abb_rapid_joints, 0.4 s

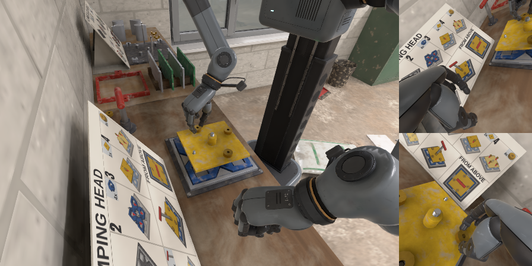R joints 95 34 -124 110 37 -58 131, 535 -11 862, 0 0 -100, 99 -12 0, 8, tips 12 30 123, 25 63 125, 6 45 64, -14 42 57. L joints 69 57 -101 42 -21 52 94, 686 328 914, 0 0 -100, -57 82 0, 24, tips 17 -19 124, 26 -74 125, 6 -44 75, -13 -41 66. Torso joints 701. Camera 907 402 1324, -51 -55 -66, -75 66 2
T_ROB_R: MoveAbsJ [94.8,34.3,-124.1,109.7,36.8,-57.8,131.3], vmax, fine, tool0;
T_ROB_R: g_MoveTo 7.9;
T_ROB_R: Set_thumb [12.4,29.8,122.6];
T_ROB_R: Set_index [25.0,63.5,124.5];
T_ROB_R: Set_middle [5.6,45.1,63.7];
T_ROB_R: Set_ring [-13.5,42.5,56.7];
T_ROB_L: MoveAbsJ [68.9,56.9,-100.5,42.0,-21.0,52.0,94.0], vmax, fine, tool0;
T_ROB_L: g_MoveTo 23.7;
T_ROB_L: Set_thumb [16.7,-18.6,123.6];
T_ROB_L: Set_index [26.0,-73.7,124.6];
T_ROB_L: Set_middle [5.6,-43.7,74.7];
T_ROB_L: Set_ring [-13.1,-40.5,66.3];
Set_torso [700.9];

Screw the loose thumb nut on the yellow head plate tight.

T_ROB_R: MoveAbsJ [95.3,31.6,-121.6,109.0,45.3,-65.3,137.1], vmax, fine, tool0;
T_ROB_R: g_MoveTo 0.0;
T_ROB_R: Set_thumb [22.4,54.7,113.6];
T_ROB_R: Set_index [23.2,38.4,113.8];
T_ROB_R: Set_ring [-13.4,42.5,56.7];
T_ROB_L: MoveAbsJ [69.6,57.7,-100.6,43.4,-21.6,51.7,94.8], vmax, fine, tool0;
T_ROB_L: g_MoveTo 24.0;
T_ROB_L: Set_thumb [16.6,-18.8,123.6];
T_ROB_L: Set_index [25.7,-73.6,124.6];
T_ROB_L: Set_middle [5.6,-43.7,74.8];
T_ROB_L: Set_ring [-13.3,-40.5,66.4];
Set_torso [696.3];
